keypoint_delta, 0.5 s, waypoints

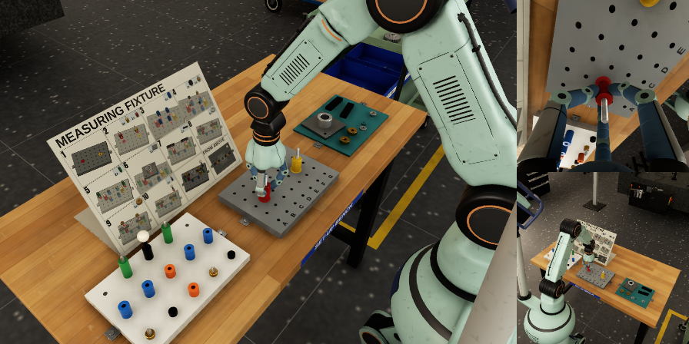R 25 713 708, 0 100 0, 72 0 -70, 18, tips 0 -15 146, 16 9 146, -16 10 146. Base. Camera 1619, 1 69 73, 100 -1 0

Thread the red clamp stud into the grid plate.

R499505501510501489490501509t500515493i480489488m519489489 B500500500
